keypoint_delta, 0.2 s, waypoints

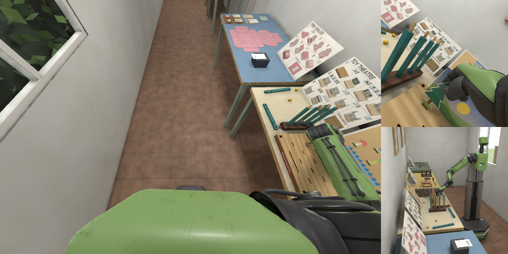R 664 594 281, 33 94 1, 89 -32 32, 0, tips 20 60 116, 23 72 128, 4 65 129, -9 33 67. Base. Camera 1530, 0 86 51, 100 0 0

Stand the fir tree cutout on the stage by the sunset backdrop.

R500500499t500517488i499489498m500490497r500500500
